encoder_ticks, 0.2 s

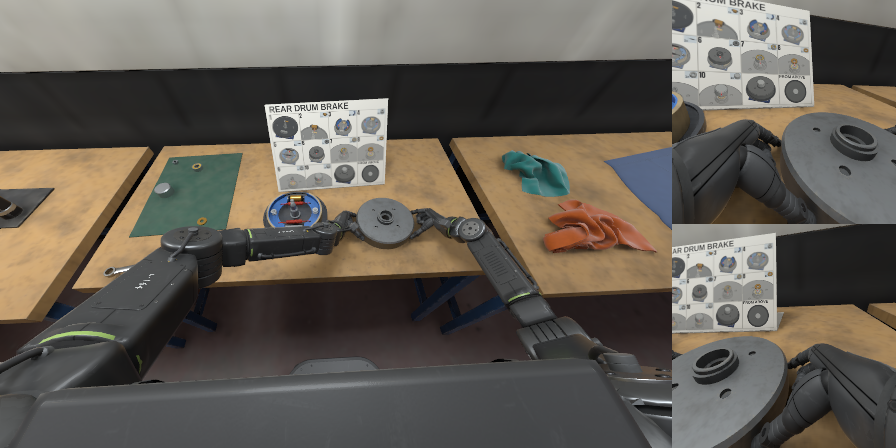R joints 12 37 -15 75 83 -38 3, 555 -284 20, 13 69 -71, 98 -17 1, 62, tips 12 -11 103, 13 89 104, 5 37 63, -8 33 56, -18 33 50. L joints 58 12 -102 72 -3 -32 143, 558 -102 19, 11 -70 -71, -99 -15 -1, 60, tips 12 11 103, 12 -86 105, 5 -36 62, -8 -34 56, -18 -33 50. Torso joints 783. Base. Head -3 54. Camera 126 -5 643, 58 -3 -82, -5 -100 0
2182,2470,1882,2902,2987,1620,2081,62,12,-11,103,13,89,104,5,37,63,-8,33,56,-18,33,50,2707,2186,883,2868,2011,1687,3677,60,12,11,103,12,-86,105,5,-36,62,-8,-34,56,-18,-33,50,783,0,0,2048,2015,2667

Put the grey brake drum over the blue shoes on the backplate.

2183,2467,1876,2906,2975,1625,2094,61,13,-11,103,13,89,104,5,37,63,-9,34,56,-18,33,50,2700,2178,890,2858,2012,1687,3670,60,12,11,103,13,-89,104,6,-37,62,-8,-34,56,-18,-33,50,784,0,0,2048,2015,2667
